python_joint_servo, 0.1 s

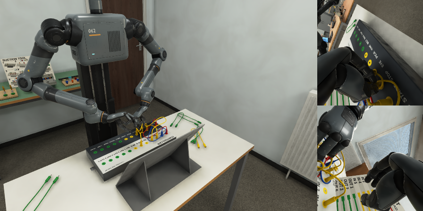R joints -22 34 -37 116 117 -11 -133, 357 -8 176, 67 35 -66, 19 78 60, 24, tips 17 27 123, 25 67 125, 6 67 125, -13 40 67. L joints -9 54 -64 116 11 -23 -32, 281 103 87, 38 3 -92, 3 100 4, 2, tips 18 -35 123, 24 -52 124, 6 -56 125, -14 -43 57. Torso joints 901. Base. Camera 1104 -448 763, -68 57 -46, 63 77 2
right.servo_j([-0.381, 0.599, -0.643, 2.030, 2.037, -0.187, -2.319])
right.gripper.move(0.024)
right.move_thumb(0.017, 0.027, 0.123)
right.move_index(0.025, 0.067, 0.125)
right.move_middle(0.006, 0.067, 0.125)
right.move_ring(-0.013, 0.040, 0.067)
left.servo_j([-0.157, 0.935, -1.113, 2.025, 0.191, -0.405, -0.552])
left.gripper.move(0.002)
left.move_thumb(0.018, -0.035, 0.123)
left.move_index(0.024, -0.052, 0.124)
left.move_middle(0.006, -0.056, 0.125)
left.move_ring(-0.014, -0.043, 0.057)
torso.move(0.901)
base.move(0.000, 0.000, 0.000)

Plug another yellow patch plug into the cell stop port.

right.servo_j([-0.379, 0.601, -0.644, 2.030, 2.036, -0.186, -2.318])
right.move_index(0.026, 0.067, 0.125)
right.move_ring(-0.013, 0.041, 0.067)
left.servo_j([-0.153, 0.930, -1.114, 2.019, 0.193, -0.407, -0.553])
left.gripper.move(0.000)
left.move_thumb(0.018, -0.047, 0.120)
left.move_index(0.024, -0.049, 0.123)
left.move_middle(0.006, -0.049, 0.122)
